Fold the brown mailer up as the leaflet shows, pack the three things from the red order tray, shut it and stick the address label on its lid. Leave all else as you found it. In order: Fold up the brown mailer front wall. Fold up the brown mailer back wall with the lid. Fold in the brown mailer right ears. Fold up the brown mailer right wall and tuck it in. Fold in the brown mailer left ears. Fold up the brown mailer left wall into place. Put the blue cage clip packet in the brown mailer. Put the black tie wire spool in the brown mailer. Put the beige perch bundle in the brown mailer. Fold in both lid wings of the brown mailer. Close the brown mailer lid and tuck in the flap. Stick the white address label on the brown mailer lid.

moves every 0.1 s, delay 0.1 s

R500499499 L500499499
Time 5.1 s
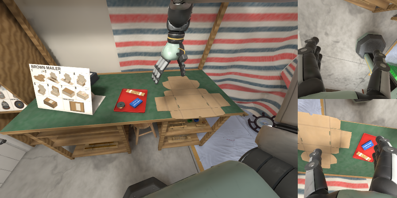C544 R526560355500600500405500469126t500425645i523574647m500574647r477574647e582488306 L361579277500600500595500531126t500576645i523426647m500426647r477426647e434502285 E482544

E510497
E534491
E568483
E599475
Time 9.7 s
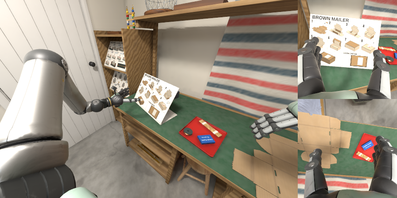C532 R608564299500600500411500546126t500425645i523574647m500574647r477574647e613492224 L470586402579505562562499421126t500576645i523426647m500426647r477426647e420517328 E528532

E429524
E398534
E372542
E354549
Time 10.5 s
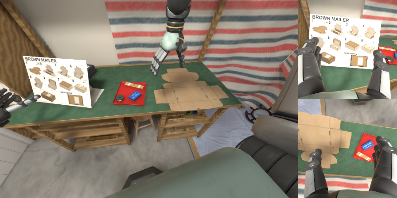C551 R503557359500600500412500453126t500425645i523574647m500574647r477574647e568486321 L340579304494505600600499506126t500576645i523426647m500426647r477426647e372510221 E472551

E413529
E447518
hold
hold
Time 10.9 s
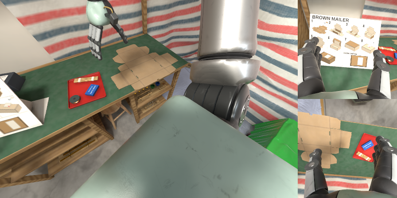C557 R457555353500600500435500424126t500425645i523574647m500574647r477574647e531483340 L325577243459505591591499541126t500576645i523426647m500426647r477426647e384508177 E451558

hold
hold
hold
hold
L512496483e506497482
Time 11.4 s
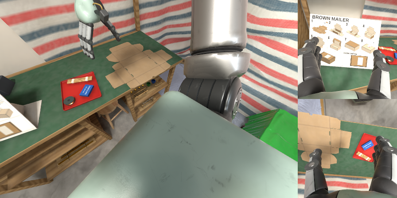C558 R455555352500600500436500423126t500425645i523574647m500574647r477574647e529483341 L324577239457505590590499543126t500576645i523426647m500426647r477426647e385508174 E450558

L523494467e515493459
L528493459e522493448
L528493461e524494451
L528493463e526494456
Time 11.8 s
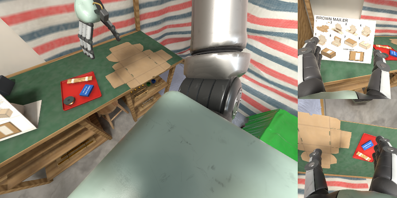C558 R455555352500600500436500423126t500425645i523574647m500574647r477574647e529483341 L335575224456505590590499544126t500576645i523426647m500426647r477426647e394505156 E450558

L528493463e524493467
L528493462
L526492465e516492486
L517494478
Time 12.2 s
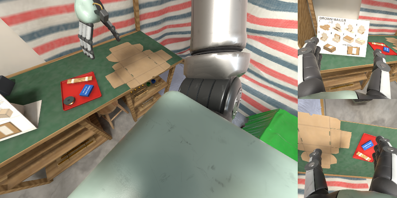C558 R455555352500600500436500423126t500425645i523574647m500574647r477574647e529483341 L346572208456505590590499544126t500576645i523426647m500426647r477426647e403501145 E450558

hold
hold
hold
hold
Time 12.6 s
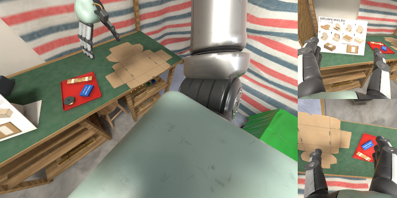C558 R455555352500600500436500423126t500425645i523574647m500574647r477574647e529483341 L348572206457505590590499543126t500576645i523426647m500426647r477426647e404501144 E450558

hold
L502498499
L503497499
hold
